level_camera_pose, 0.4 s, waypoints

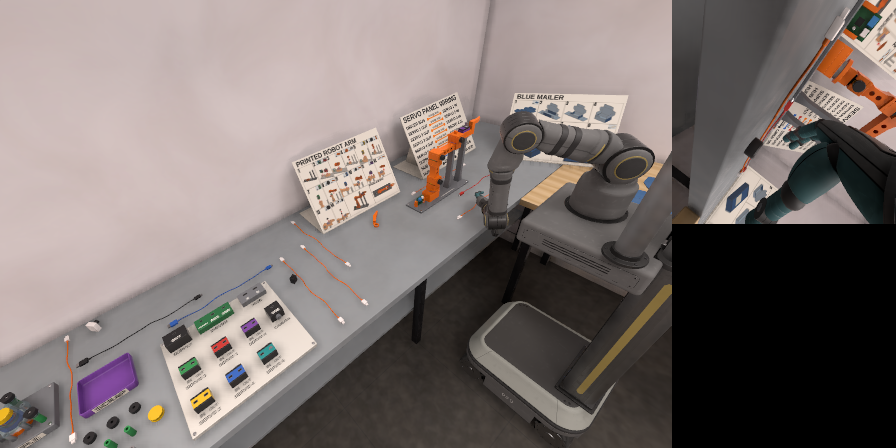R 531 743 999, 77 24 59, -61 0 79, 81, tips 12 -10 103, 20 89 104, 5 89 105. Base. Camera 785, -7 62 78, 99 11 0
R633686500577524559439500579081t500500500i500500500m500500500 B500500500

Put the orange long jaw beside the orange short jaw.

R619677500571541557435507576055t500519501i500482501m500485500
